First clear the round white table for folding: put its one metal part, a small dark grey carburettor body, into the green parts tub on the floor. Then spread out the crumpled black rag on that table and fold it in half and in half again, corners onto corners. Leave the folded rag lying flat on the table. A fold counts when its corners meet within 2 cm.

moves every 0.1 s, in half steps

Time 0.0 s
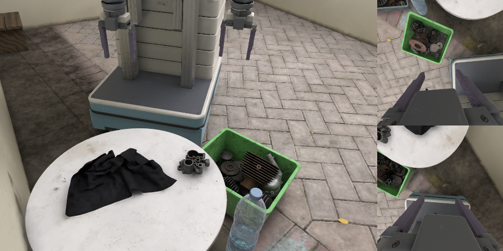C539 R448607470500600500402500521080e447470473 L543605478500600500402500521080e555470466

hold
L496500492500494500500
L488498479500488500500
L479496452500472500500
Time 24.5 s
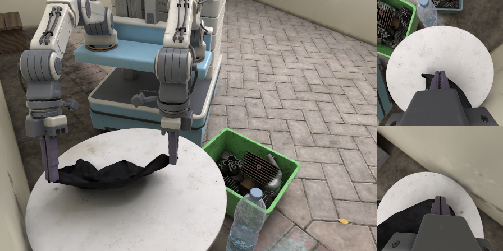C539 R428627359504588452411525538002e420564462 L497627375501600494481494402002e501550451

R486394504491524488500 L512394434481558493500
R488398504491524488500 L510400434478556490500
R492406506492522487500 L507408432470552488500
R493412508492522487500 L505414432465550486500
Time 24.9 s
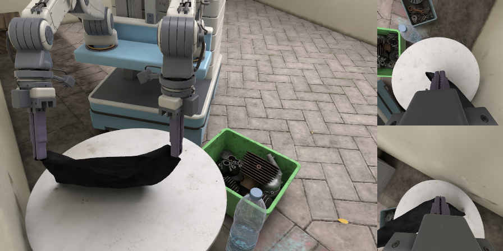C539 R426610359503585448419533548002e419556466 L499610364501598482451485414002e502553448

R495416509493522485500 L503418431461550484500
R495418509493522485500 L502416433457548485500
R495420509495522485500 L502418435457548485500
R495426509494520487500 L503420437458544486500
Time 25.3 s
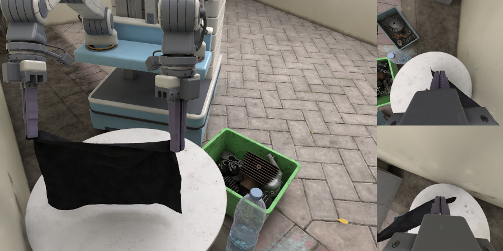C539 R425597361504583444428541556002e418551469 L499596353501592460428473436002e502550451

R495438507495516490500 L501436449469536487500
R496456505496512492500 L499452461475526491500
R499474504 L499472478485516495500
R499486502499504497500
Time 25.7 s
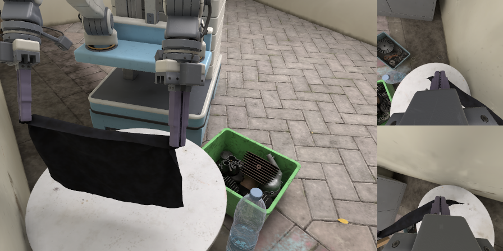C539 R424588362504581442435546560002e418549471 L499588346498584447417469454002e503548452

L501496496
hold
hold
hold
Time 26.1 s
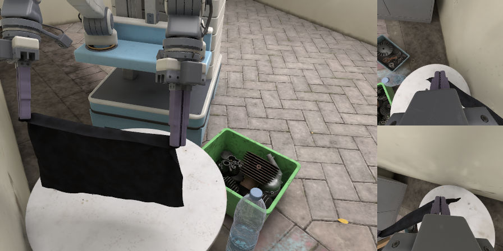C539 R424587362503581442435546561002e418549471 L499587346498584445416469455002e503548452

hold
hold
hold
hold
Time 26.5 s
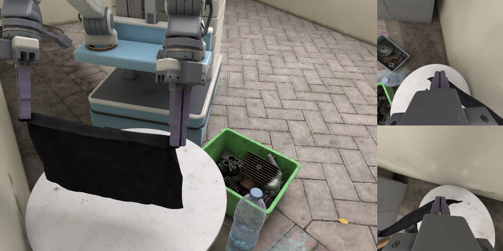C539 R424587362503581442435546561002e418549471 L499587346498584445416469455002e503548452

hold
hold
hold
hold
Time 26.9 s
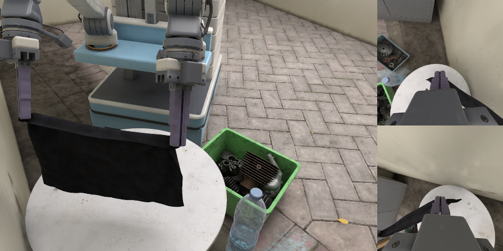C539 R424587362503581442435546561002e418549471 L499587346498584445416469455002e503548452

hold
hold
hold
hold
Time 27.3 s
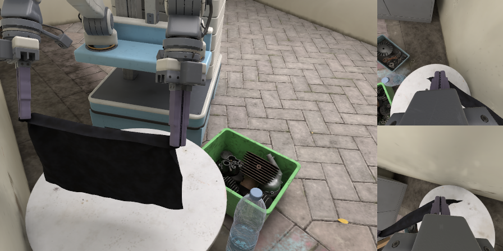C539 R424587362503581442435546561002e418549471 L499587346498584445416469455002e503548452

hold
hold
hold
hold
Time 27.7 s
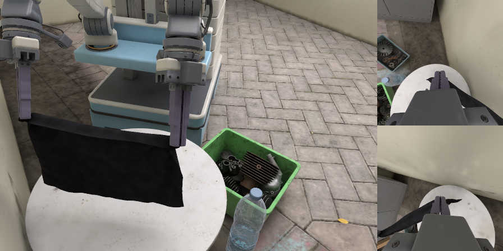C539 R424587362503581442435546561002e418549471 L499587346498584445416469455002e503548452

R498506499 L498506499
R496514499 L499512497502500501500
R496528499502500501500 L499526497504500499500
R495540502506500502500 L499540502506500500500
